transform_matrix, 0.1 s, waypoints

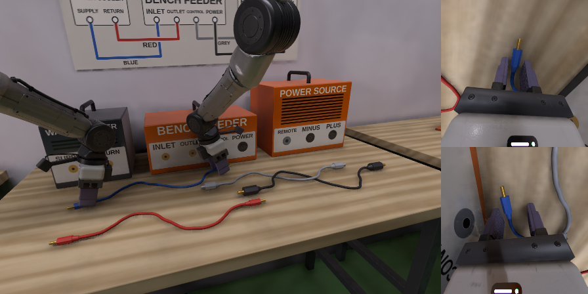R 234 -226 22, 6 -29 -96, -98 -22 0, 44. L 160 158 22, -7 29 -95, 98 22 -1, 25. Base. Camera -476 -42 351, 91 -24 -34, -27 -96 -4
right matrix: 0.207 -0.976 0.060 0.234 -0.934 -0.216 -0.286 -0.226 0.292 0.003 -0.956 0.022; gripper: 0.044
left matrix: -0.206 0.976 -0.072 0.160 0.932 0.218 0.289 0.158 0.297 -0.007 -0.955 0.022; gripper: 0.025
base: 0.000 0.000 0.000

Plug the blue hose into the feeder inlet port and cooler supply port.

right matrix: 0.216 -0.974 0.065 0.234 -0.932 -0.226 -0.284 -0.226 0.291 0.001 -0.957 0.018; gripper: 0.004
left matrix: -0.206 0.976 -0.069 0.159 0.933 0.217 0.288 0.158 0.297 -0.005 -0.955 0.018; gripper: 0.000
